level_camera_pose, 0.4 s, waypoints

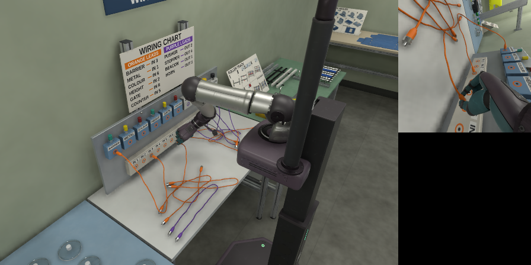R -108 965 1274, -48 81 35, -59 0 -81, 2, tips 12 35 124, 16 58 126, 7 45 63, -10 43 56, -22 42 51. Base. Camera 1055, 0 58 82, 100 0 0
R473741568452581535441500419002t500500500i500500500m500500500r500500500l500500500 B500500500

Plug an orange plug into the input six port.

R470744571452580535441500419000t504513496i502487495l501499501
